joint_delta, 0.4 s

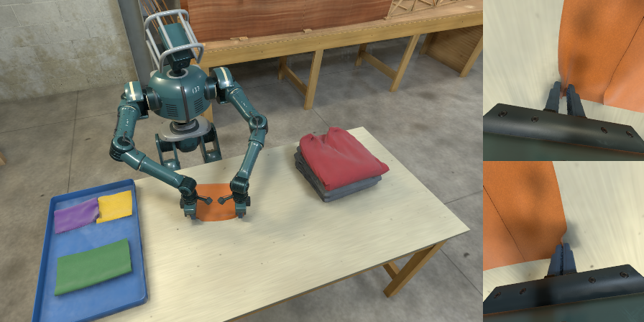R joints 88 16 -115 73 -84 65 -17, 522 -87 824, 0 0 -100, 96 -30 0, 2. L joints 80 15 -105 54 -87 72 -66, 573 123 813, -2 1 -100, -96 29 2, 14. Torso joints 402. Base. Camera 1325 -137 1938, -67 24 -70, 33 94 0

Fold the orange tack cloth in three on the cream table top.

R500499500499501500499503 L499510497519496495510493 B500500500
